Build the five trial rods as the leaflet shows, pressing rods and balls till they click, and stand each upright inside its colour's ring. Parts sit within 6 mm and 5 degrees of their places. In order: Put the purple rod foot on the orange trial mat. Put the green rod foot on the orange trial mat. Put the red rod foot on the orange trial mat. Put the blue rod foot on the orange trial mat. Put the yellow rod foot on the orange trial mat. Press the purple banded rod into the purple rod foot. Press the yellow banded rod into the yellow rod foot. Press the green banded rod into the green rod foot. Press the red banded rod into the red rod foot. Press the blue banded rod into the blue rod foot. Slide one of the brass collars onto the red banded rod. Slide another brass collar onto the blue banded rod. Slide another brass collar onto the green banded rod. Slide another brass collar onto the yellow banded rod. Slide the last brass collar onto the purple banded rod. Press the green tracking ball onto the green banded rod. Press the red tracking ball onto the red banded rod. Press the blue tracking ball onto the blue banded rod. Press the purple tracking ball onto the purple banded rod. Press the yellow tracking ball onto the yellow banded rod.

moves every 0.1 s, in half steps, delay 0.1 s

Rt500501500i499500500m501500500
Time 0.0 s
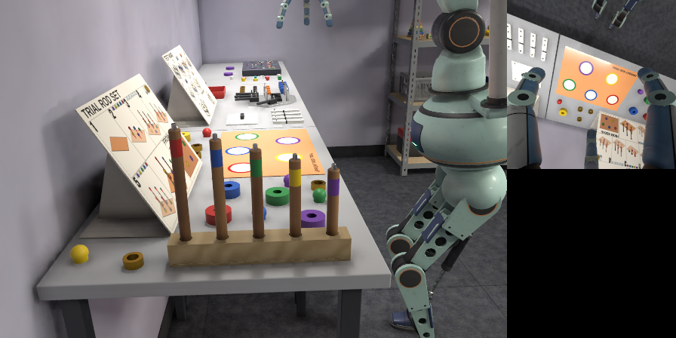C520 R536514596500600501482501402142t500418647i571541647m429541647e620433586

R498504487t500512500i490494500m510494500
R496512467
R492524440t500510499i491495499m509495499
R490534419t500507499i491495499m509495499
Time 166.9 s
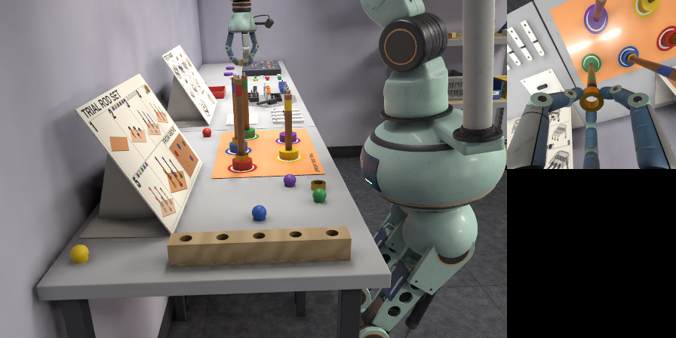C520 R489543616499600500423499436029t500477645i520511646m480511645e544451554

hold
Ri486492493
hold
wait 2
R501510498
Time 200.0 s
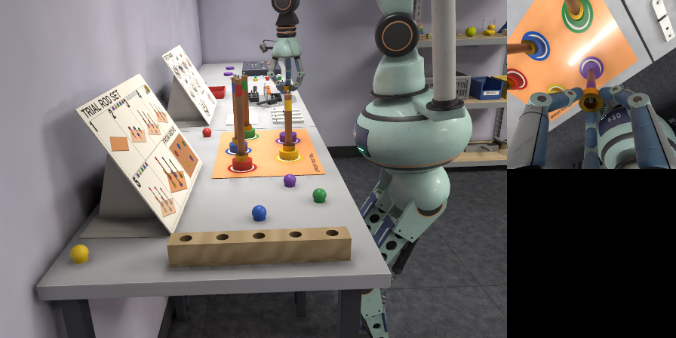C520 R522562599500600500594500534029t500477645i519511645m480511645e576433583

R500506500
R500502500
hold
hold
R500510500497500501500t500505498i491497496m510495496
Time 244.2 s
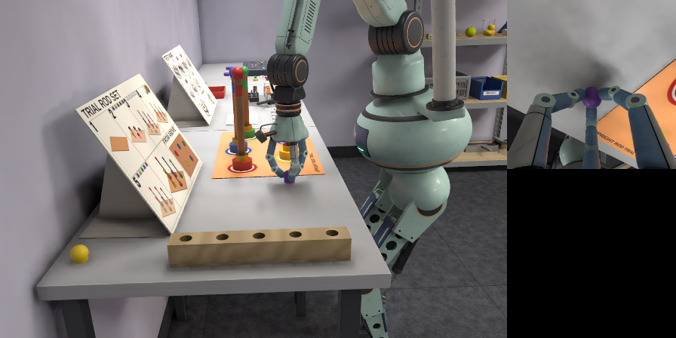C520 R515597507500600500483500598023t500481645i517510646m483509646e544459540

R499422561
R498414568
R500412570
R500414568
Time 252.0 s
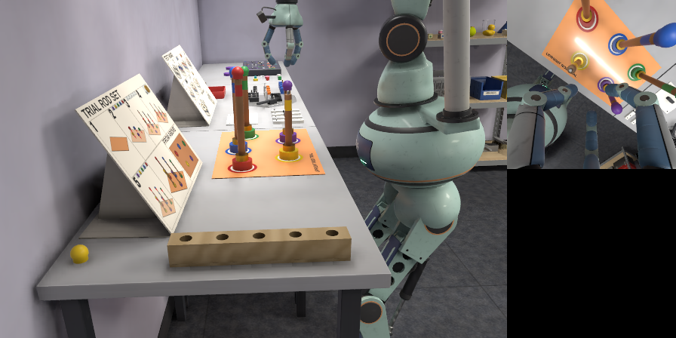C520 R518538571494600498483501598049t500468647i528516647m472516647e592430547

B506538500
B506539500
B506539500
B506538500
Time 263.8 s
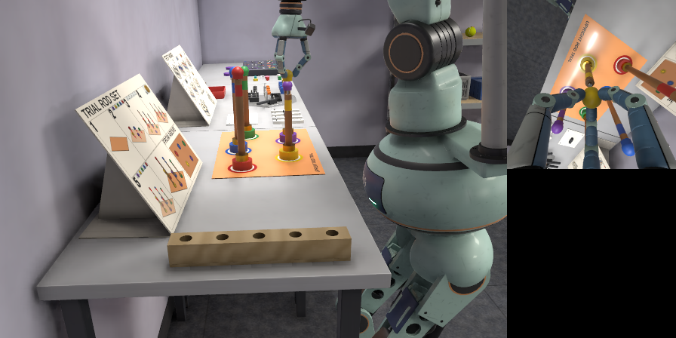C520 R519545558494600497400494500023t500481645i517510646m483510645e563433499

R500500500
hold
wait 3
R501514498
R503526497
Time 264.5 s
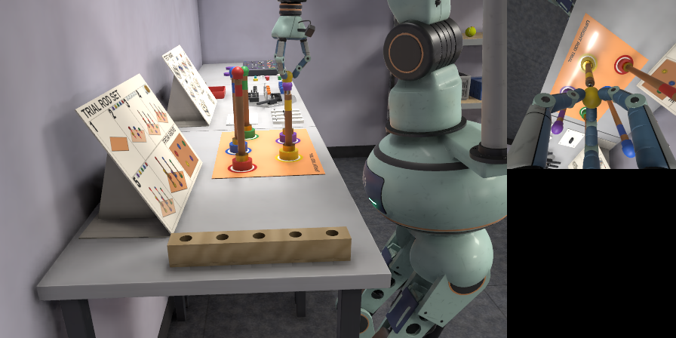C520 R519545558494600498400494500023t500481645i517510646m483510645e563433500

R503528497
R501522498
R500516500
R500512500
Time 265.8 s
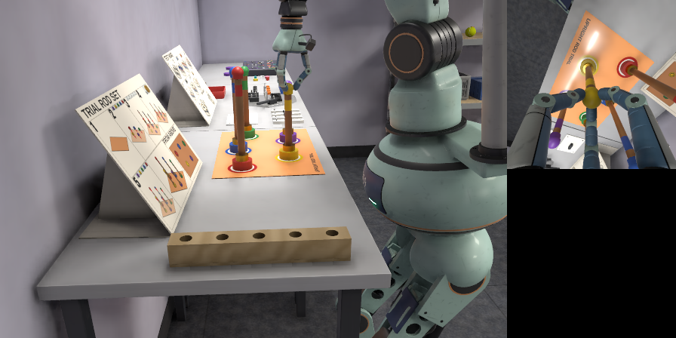C520 R520553557494600498400494500023t500481645i517510646m483510645e560434503

R500516500
Rt500523487i470483478m530483478
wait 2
R500508500
R500504500t500517491i476486485m523486485
R500504500t500506497i491495496m509495496
Rt500499500i501501500m499501500
Rt500497500i502502500m498502500
Rt500496500i504502500m496502500
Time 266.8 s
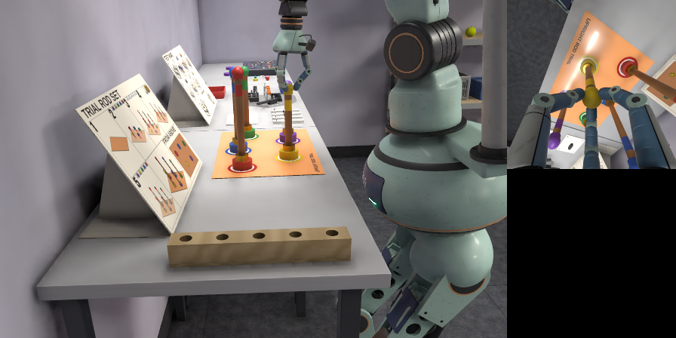C520 R520554558494600498400494500026t500480645i518511646m482510646e560435503

Rt500492501i506503501m493503501
Rt500493501i506503501m493504501
Rt500496501m496502501
Ri501501500
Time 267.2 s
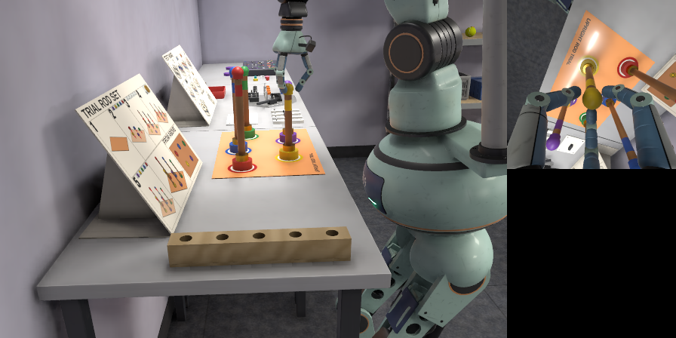C520 R520554558494600498400494500037t500474646i523513646m477513646e559435504

hold
hold
R500482500t500498500i502501500m499501500
R500462500t500494500i505503500m495503500
R500442500t500482500i515509500m485509500
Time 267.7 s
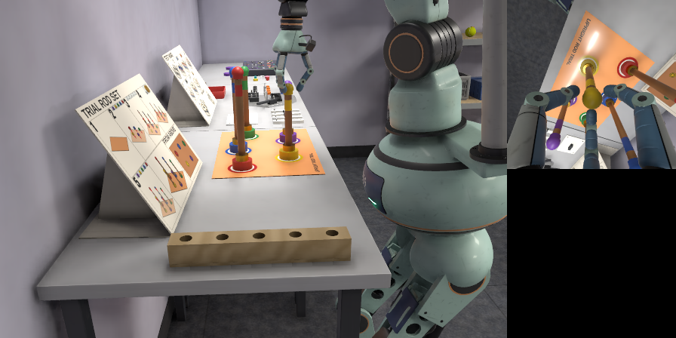C520 R520553558494600498400494500043t500471646i525515646m474515647e560434503

R499430502t500483500i515508500m485508500
R497418503501500496500
R496412505501500492500
R496410505501500492500
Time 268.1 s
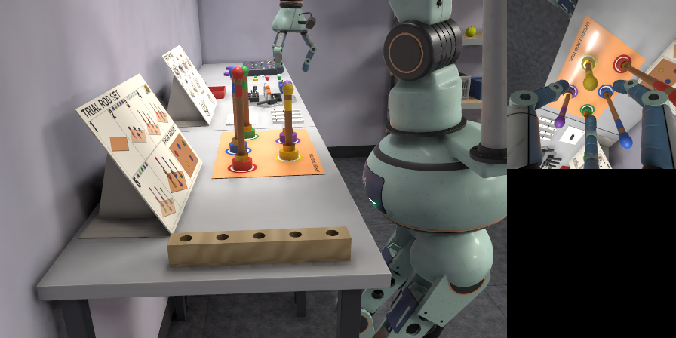C520 R520538558495600499400495500077t500453646i540523647m460523647e565432496

R496414505502500494500
R496434505501500496500
R497454503500498496500
R499478504
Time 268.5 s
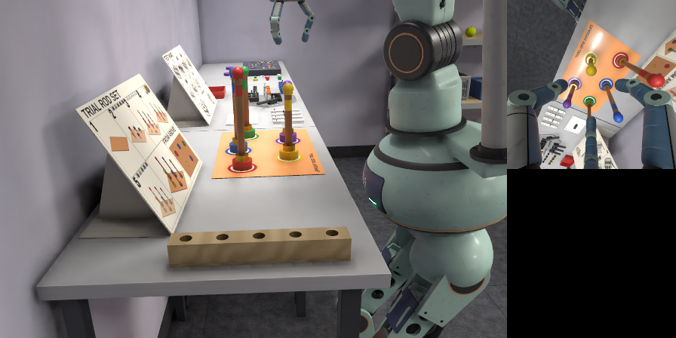C520 R519520559499600500400499500080t500452646i542524646m458523647e568431492

R499494502
hold
hold
hold
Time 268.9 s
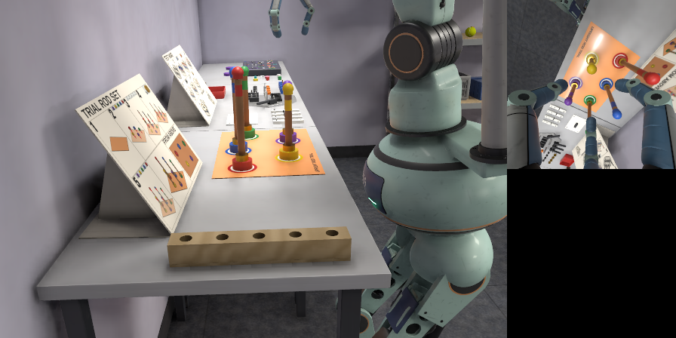C520 R519517559500600500400500499080t500452646i542524646m458523647e568431492

hold
hold
hold
hold
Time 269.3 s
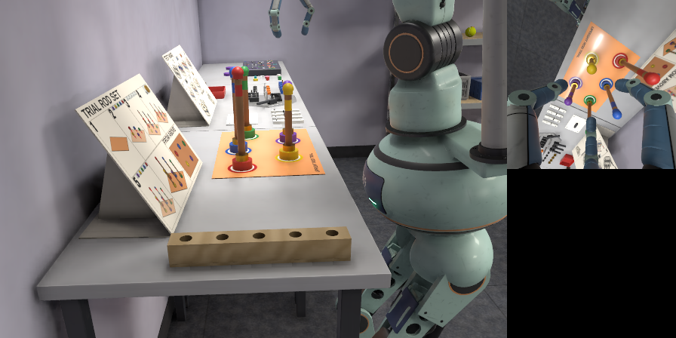C520 R519517559500600500400500499080t500452646i542524646m458523647e568431492

hold
hold
hold
hold
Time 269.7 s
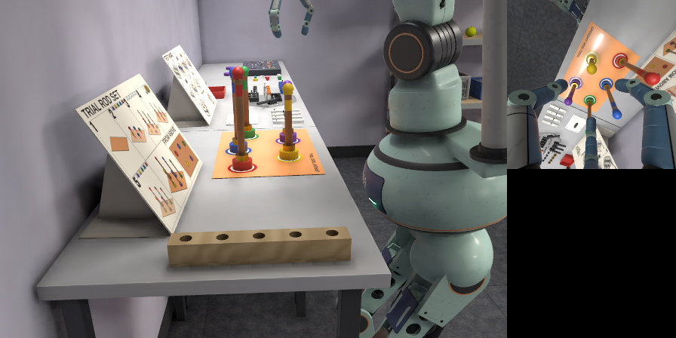C520 R519517559500600500400500499080t500452646i542524646m458523647e568431492

done
